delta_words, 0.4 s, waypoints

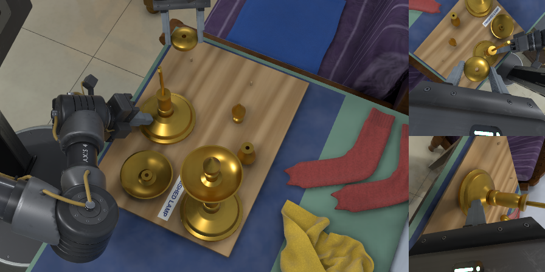R -141 1154 617, 63 69 34, 61 -72 33, 0. L -49 974 712, 3 91 -42, -100 0 -7, 55. Camera 1983, -1 90 45, 100 1 0

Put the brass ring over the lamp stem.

R right 1 down 6 near 1 tipleft 1 L left 29 up 31 near 44 tipaway 0 close 10
